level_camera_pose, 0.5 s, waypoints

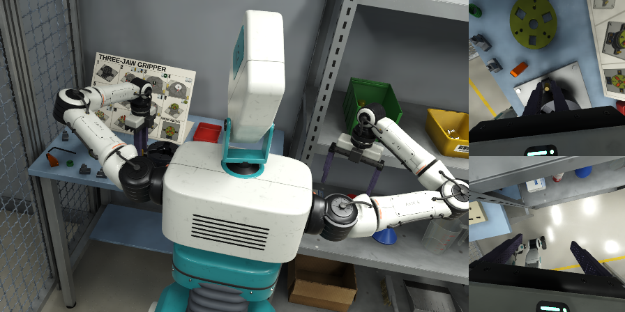R 448 787 997, 0 100 0, 88 0 -47, 128. L -237 915 1254, 0 100 0, 38 0 92, 23. Base. Camera 969, 7 58 81, 99 -12 0
R612697499500600500588500453128 L441729564500600500538500592023 B500500500

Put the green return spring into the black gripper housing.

L439716563500600500538500592040
